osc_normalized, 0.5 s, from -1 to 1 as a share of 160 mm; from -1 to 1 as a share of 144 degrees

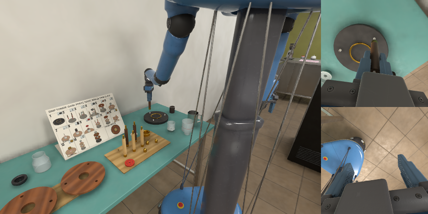R 296 -446 174, 0 0 -100, 0 -100 0, 94. L 615 343 154, 0 0 -100, 95 -32 0, 19. Base. Camera -678 364 662, 91 -8 -41, -8 -100 1

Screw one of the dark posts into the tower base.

[0.000, 0.000, 0.000, 0.000, 0.000, 0.000, -1.00, -0.001, -0.002, -0.174, 0.000, 0.000, 0.000, 0.97, 0.000, 0.000, 0.000]
